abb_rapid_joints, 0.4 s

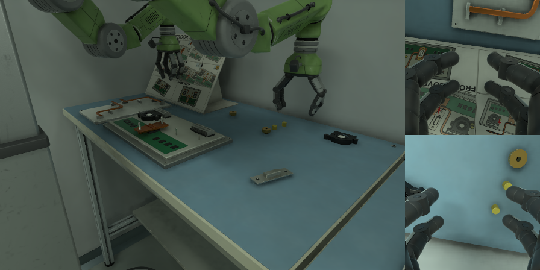R joints -1 6 40 59 132 133 26, 546 -191 70, 0 1 -100, -27 96 1, 72, tips 18 -44 146, 18 44 146, -18 44 146, -18 -44 147. L joints 18 -5 38 84 110 160 9, 460 319 106, 1 0 -100, -12 99 0, 29, tips 18 23 146, 18 -22 147, -18 -23 146, -18 23 146. Torso joints 821. Base. Camera -115 -557 283, 59 70 -39, 76 -65 -1
T_ROB_R: MoveAbsJ [-0.6,5.5,40.1,59.1,131.7,132.7,26.3], vmax, fine, tool0;
T_ROB_R: g_MoveTo 72.0;
T_ROB_R: Set_thumb [18.4,-43.9,146.5];
T_ROB_R: Set_index [18.4,44.1,146.1];
T_ROB_R: Set_middle [-18.4,43.8,146.4];
T_ROB_R: Set_ring [-18.4,-43.8,146.9];
T_ROB_L: MoveAbsJ [17.8,-4.6,38.0,84.1,109.7,159.8,9.0], vmax, fine, tool0;
T_ROB_L: g_MoveTo 29.4;
T_ROB_L: Set_thumb [18.4,23.0,146.4];
T_ROB_L: Set_index [18.4,-22.4,146.7];
T_ROB_L: Set_middle [-18.4,-22.8,146.5];
T_ROB_L: Set_ring [-18.4,22.5,146.2];
Set_torso [821.4];
Set_base [0.0,0.0,0.0];

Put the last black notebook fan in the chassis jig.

T_ROB_R: MoveAbsJ [9.6,14.5,34.9,52.1,135.1,126.8,19.9], vmax, fine, tool0;
T_ROB_R: g_MoveTo 72.7;
T_ROB_R: Set_thumb [18.4,-44.4,146.5];
T_ROB_R: Set_index [18.4,44.4,146.1];
T_ROB_R: Set_middle [-18.4,44.1,146.5];
T_ROB_L: MoveAbsJ [17.8,-4.8,38.1,84.1,109.6,159.9,8.8], vmax, fine, tool0;
T_ROB_L: Set_index [18.4,-22.6,146.7];
T_ROB_L: Set_middle [-18.4,-22.3,146.5];
T_ROB_L: Set_ring [-18.4,22.7,146.4];
